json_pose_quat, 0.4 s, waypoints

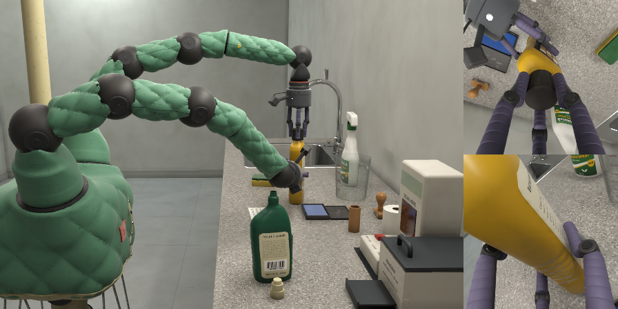R 672 306 97, 27 93 -24, 96 -28 0, 64. L 681 303 232, 0 0 -100, -80 60 0, 36. Camera 472 -1223 507, 0 98 -22, 100 0 -1
{"right": {"position": [0.672, 0.306, 0.097], "rotation": [0.369, -0.629, -0.474, -0.493], "gripper": 0.064}, "left": {"position": [0.681, 0.303, 0.232], "rotation": [0.001, -0.448, 0.894, 0.001], "gripper": 0.036}}

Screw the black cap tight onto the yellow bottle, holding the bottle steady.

{"right": {"position": [0.671, 0.305, 0.094], "rotation": [0.373, -0.625, -0.480, -0.490], "gripper": 0.096}, "left": {"position": [0.681, 0.303, 0.231], "rotation": [-0.004, -0.440, 0.898, 0.003], "gripper": 0.056}}
